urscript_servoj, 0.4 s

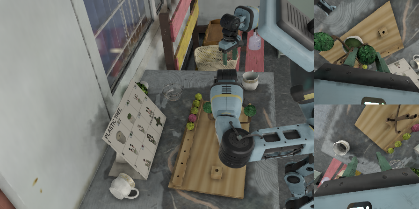R joints 127 64 -86 113 -81 100 -92, 449 -326 272, 0 0 -100, 61 79 0, 56. L joints 123 32 -83 115 99 -97 39, 421 101 259, 1 0 -100, 71 70 1, 50. Torso joints 407. Base. Camera 315 1057 1164, 30 -71 -63, -95 -27 -14
servoj([2.2080, 1.1204, -1.5013, 1.9746, -1.4109, 1.7442, -1.6137]) # right
rq_move(125) # right
servoj([2.1444, 0.5503, -1.4499, 2.0088, 1.7248, -1.6918, 0.6817]) # left
rq_move(139) # left
set_torso([0.407])
set_base([0.000, 0.000, 0.0000])

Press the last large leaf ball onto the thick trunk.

servoj([2.1351, 0.5516, -1.4558, 2.0123, 1.7135, -1.6851, 0.6823]) # left
rq_move(164) # left
